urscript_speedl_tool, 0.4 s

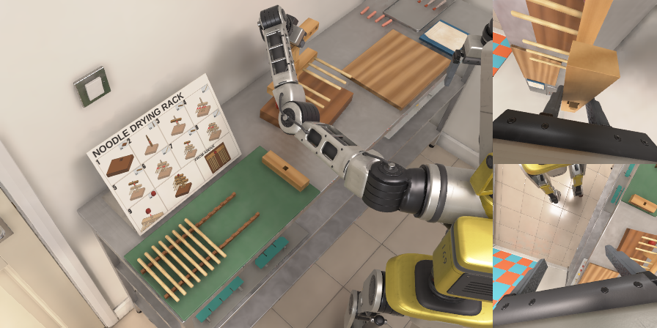R 546 809 829, 0 100 0, -99 0 17, 110. L 153 973 1183, 38 77 51, -81 0 59, 40. Base. Camera 1253, 0 81 59, 100 0 0

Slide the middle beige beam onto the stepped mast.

speedl(in_tool([0.000, 0.000, 0.000, 0.00, 0.00, 0.00]), a=5) # right
rq_move(0) # right
speedl(in_tool([0.015, 0.001, 0.012, 0.00, -0.02, 0.03]), a=5) # left
rq_move(253) # left
set_base([0.000, 0.000, 0.000])
